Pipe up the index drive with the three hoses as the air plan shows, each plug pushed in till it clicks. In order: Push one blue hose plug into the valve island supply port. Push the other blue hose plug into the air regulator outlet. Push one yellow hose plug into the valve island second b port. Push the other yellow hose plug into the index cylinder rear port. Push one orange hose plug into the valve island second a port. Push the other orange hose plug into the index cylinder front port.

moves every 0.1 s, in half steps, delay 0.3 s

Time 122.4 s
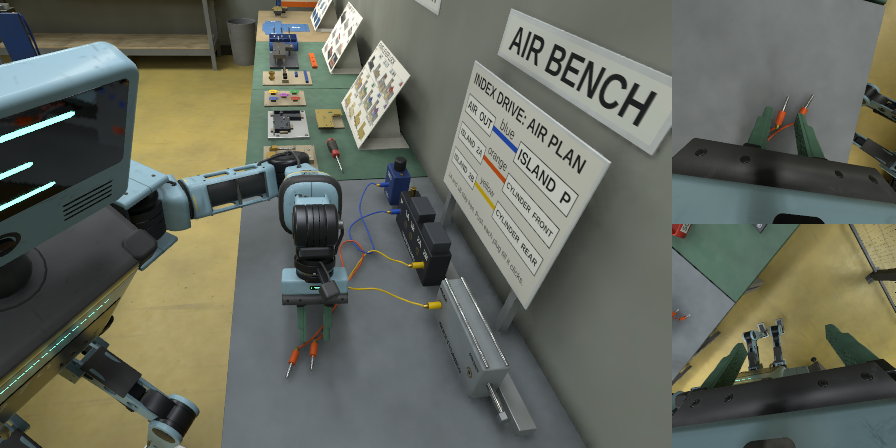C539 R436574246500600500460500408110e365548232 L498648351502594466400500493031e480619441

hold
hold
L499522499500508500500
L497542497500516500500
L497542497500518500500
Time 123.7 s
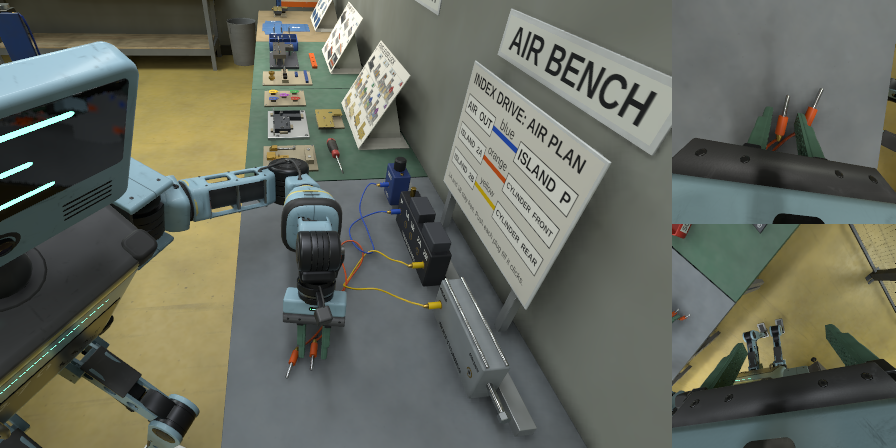C539 R436574246500600500460500408110e365548232 L497662351498594466400500506031e479625443

L500508503
L501508501
hold
hold
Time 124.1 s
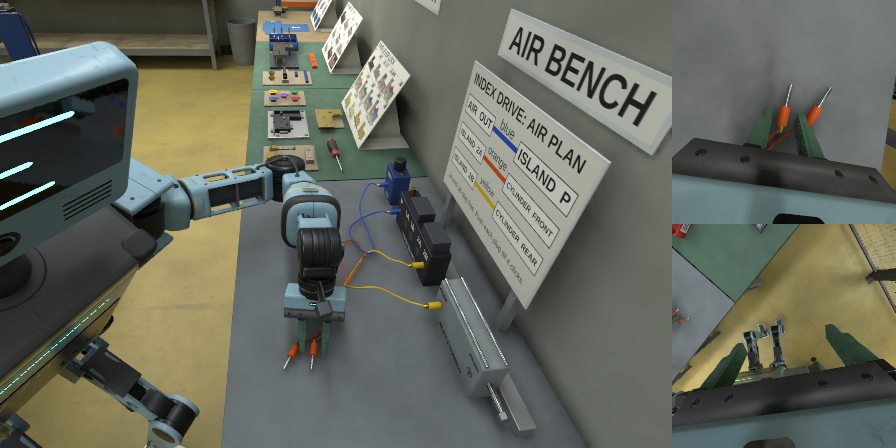C539 R436574246500600500460500408110e365548232 L497663355498594466400500506031e477625446

L500506500500500500469
hold
hold
L503506500
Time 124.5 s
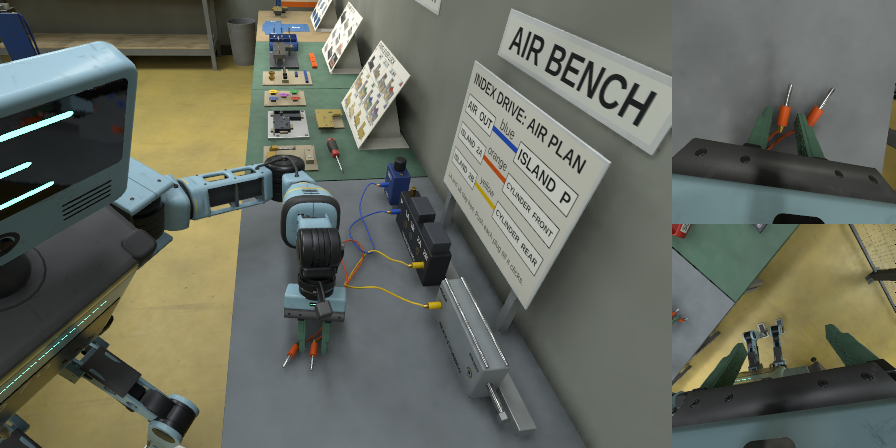C539 R436574246500600500460500408110e365548232 L497663355498594466400500506031e476625446

L503502500
L503486500501494501500
L503464500500488500500
L507438504499482499500e503472500
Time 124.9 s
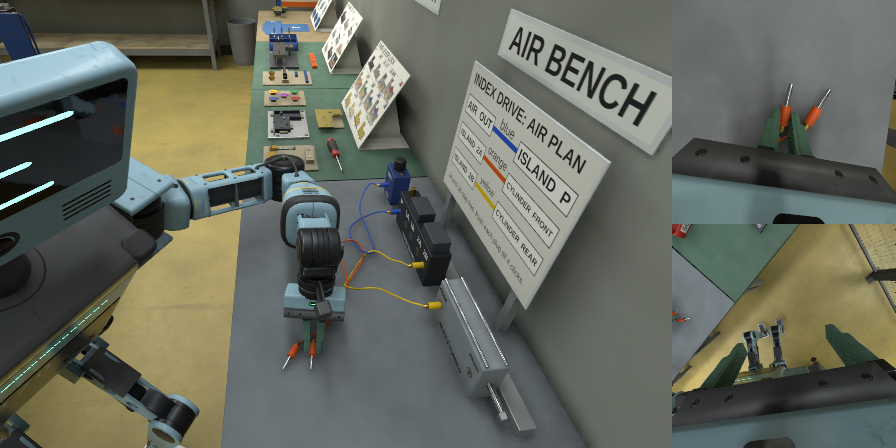C539 R436574246500600500460500408110e365548232 L497663355498594465400500506012e476625446

L511426514500476500500e501466501
L519440524501470501500e494476511
L526464534500466500500e485484521
L530484541500464500500
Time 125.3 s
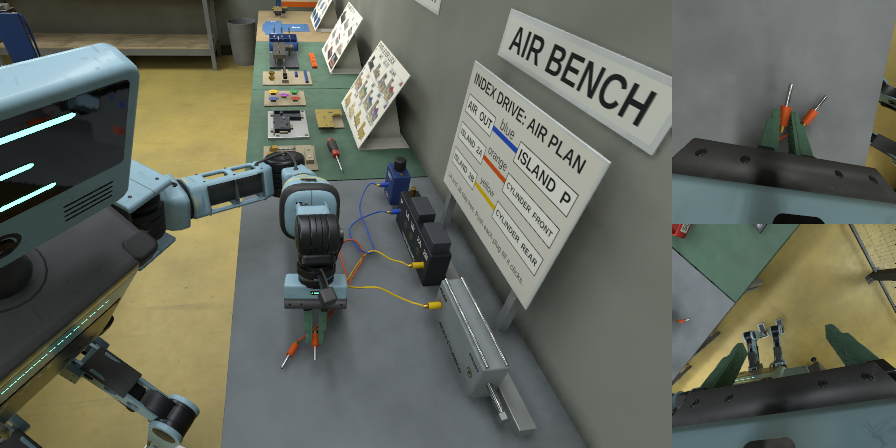C539 R436574246500600500460500408110e365548232 L498654356502594466400500496012e477622446

L530494544501464499500
L530500544501464499500
L532500545500464500500
L530500546500464500500
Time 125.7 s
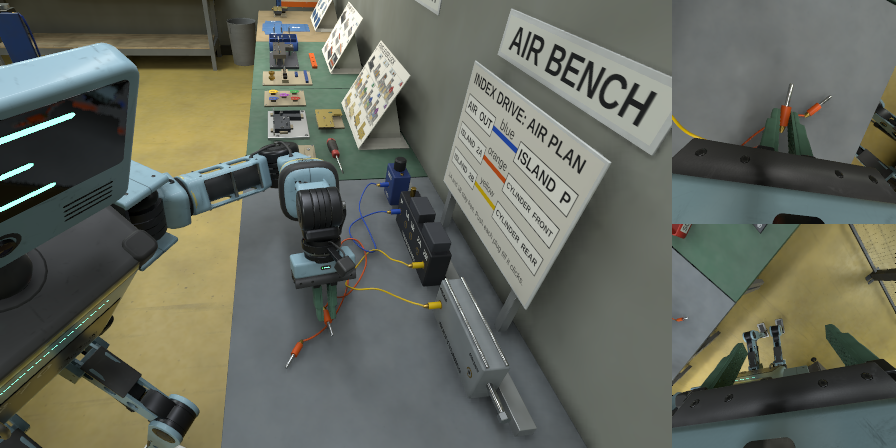C539 R436574246500600500460500408110e365548232 L503647363510594467405500470012e474618450

L530500546501464499500
L530500546501464499500
L532500545500464500500
L530500546500464500500
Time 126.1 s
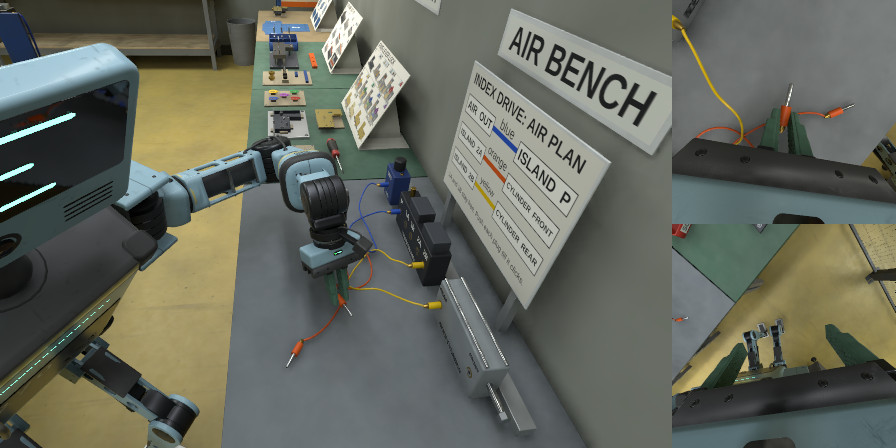C539 R436574246500600500460500408110e365548232 L510647373519594471416500445012e469617455

L530500546500464500500
L530500546500464500500
L530500546501464499500
L529500545501464499500
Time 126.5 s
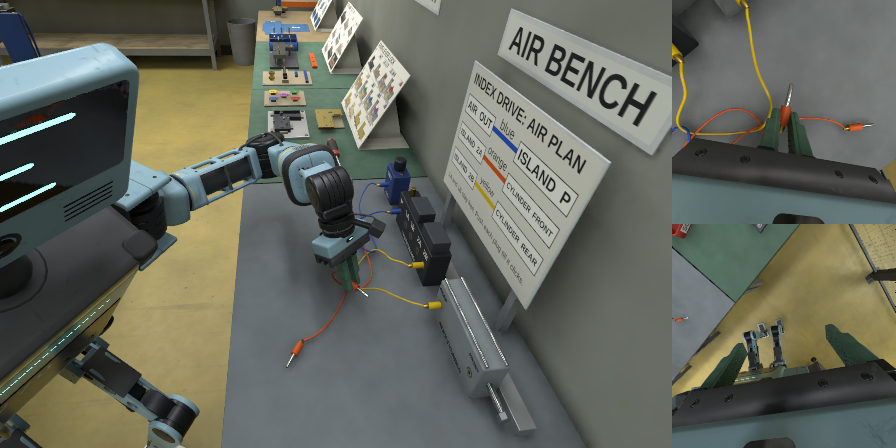C539 R436574246500600500460500408110e365548232 L517647383526594478434500425012e465617459

L530500546501464499500
L530500546500464500500
L529502545500464500500
L532504542501464499500
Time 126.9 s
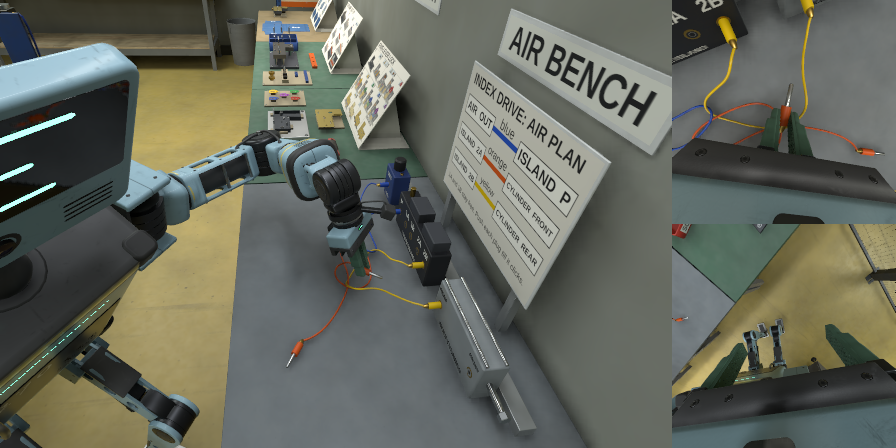C539 R436574246500600500460500408110e365548232 L523647393531594486457500410012e463616461

L536506541501464499500
L540512534500464500500e510496493
L541516526500466500500
L538516518501470499500
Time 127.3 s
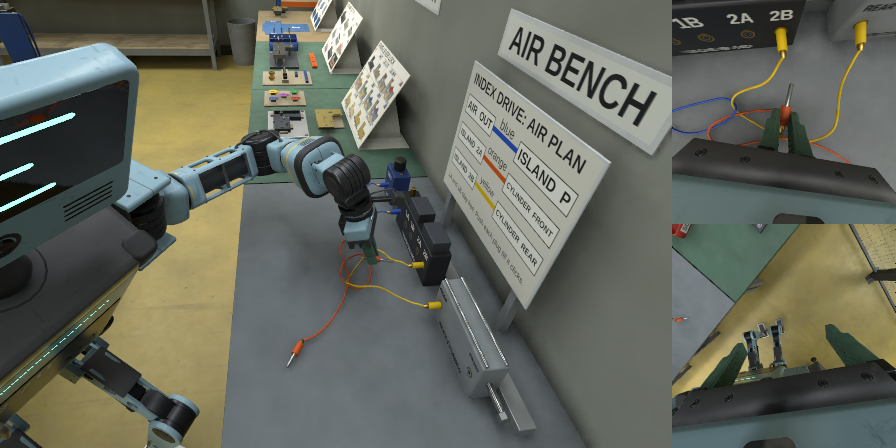C539 R436574246500600500460500408110e365548232 L530647403534594495483500401012e462616462

L533518512501474499500
L523514505
L514508503500496500500
L507504501
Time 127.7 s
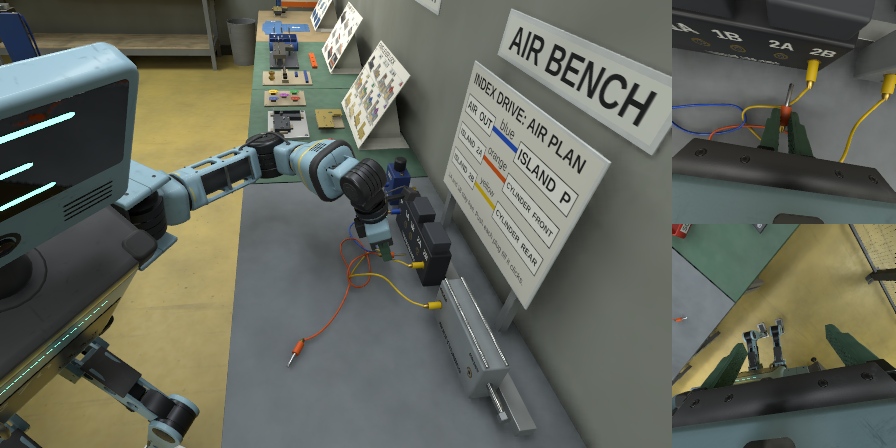C539 R436574246500600500460500408110e365548232 L538651408534594503508500400012e465617459

hold
hold
hold
L507500510500498500500
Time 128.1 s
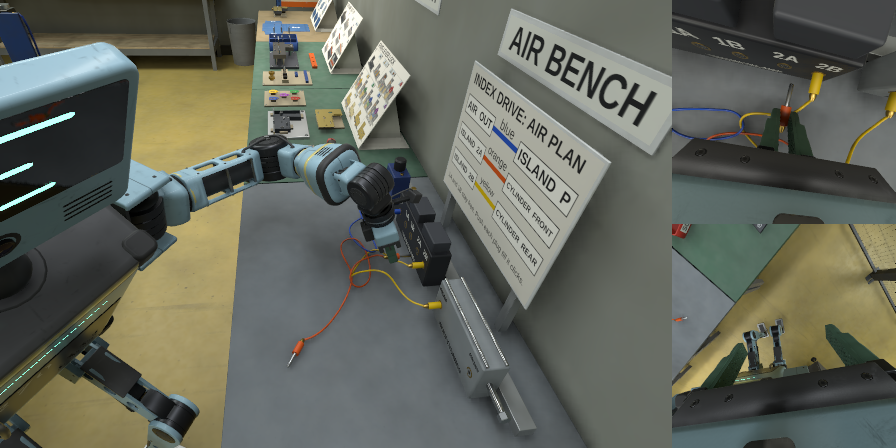C539 R436574246500600500460500408110e365548232 L541653409534594504512500401012e467617457

L513500521499496501500
L514500520500498503500
L514500511
L514500503500500500500
L514500503
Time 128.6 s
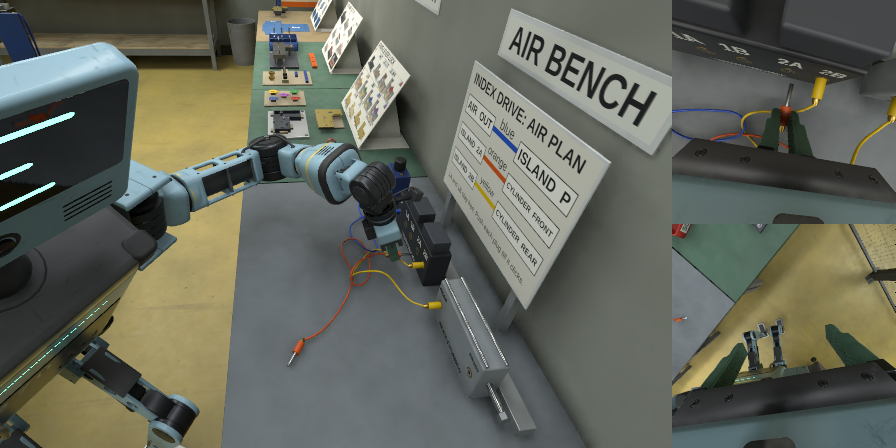C539 R436574246500600500460500408110e365548232 L543653411533594504513500401012e467617457

L516500501
L517500503
L520500503
L520500503
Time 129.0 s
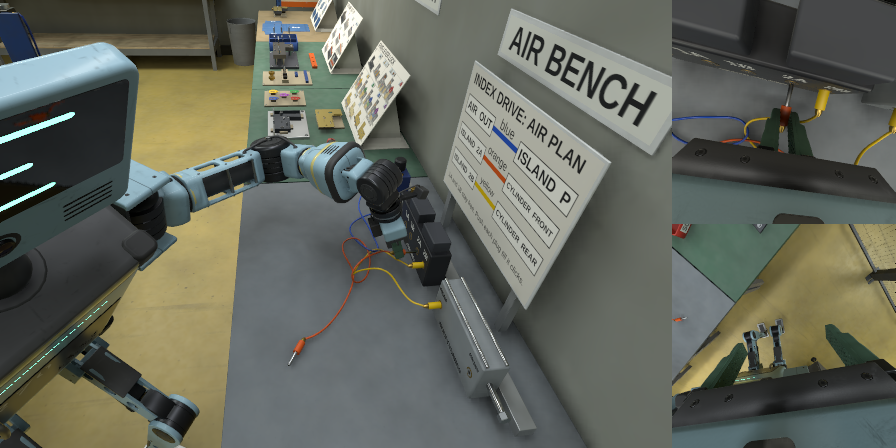C539 R436574246500600500460500408110e365548232 L546653413533594505514500401012e468618456

L523500503
L527500504
L527500504
L533500504
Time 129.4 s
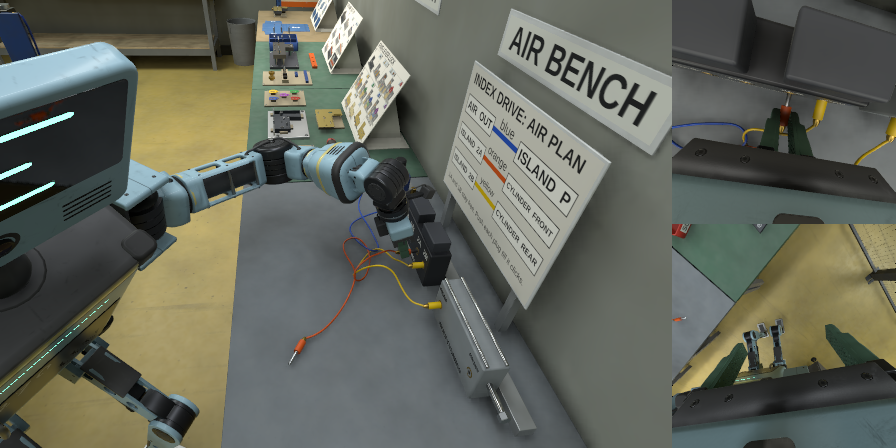C539 R436574246500600500460500408110e365548232 L549652413532595504514500401012e470618454

L537500505
L530500504
L520500503
hold
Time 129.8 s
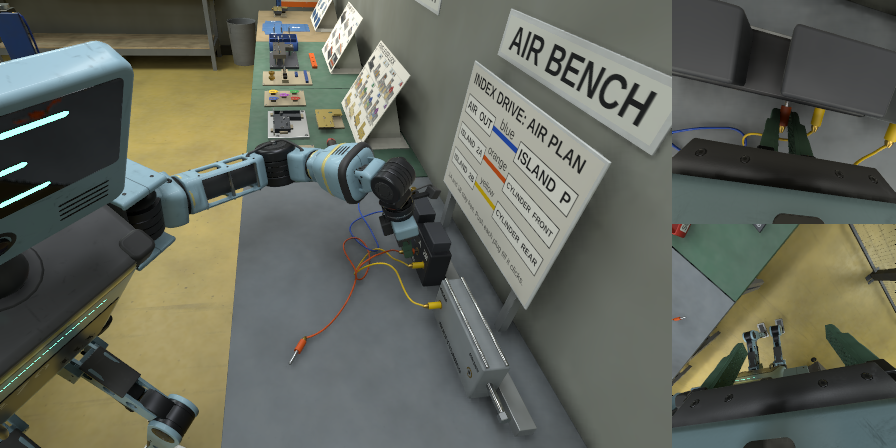C539 R435574246501600500460500408110e365548232 L552652414530595504513500401012e473618451

L514500503
L509500503
L503500500
L499500499
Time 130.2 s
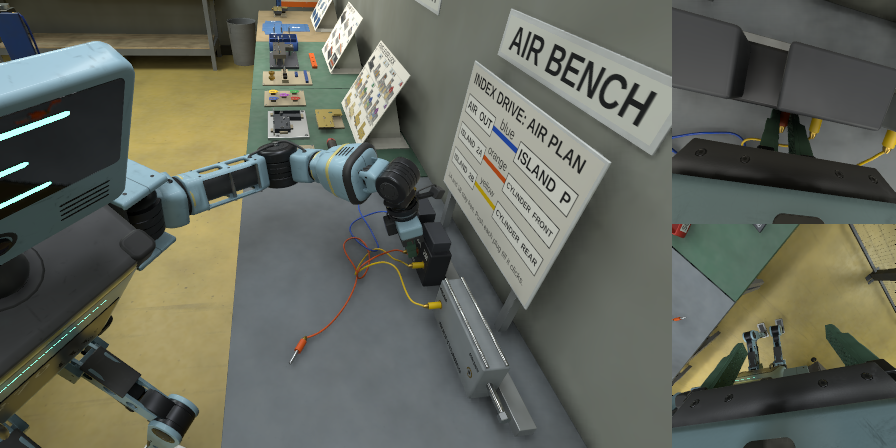C539 R435574246501600500460500408110e365548232 L553652414530595504513500401012e474618450

hold
L499498499
hold
hold
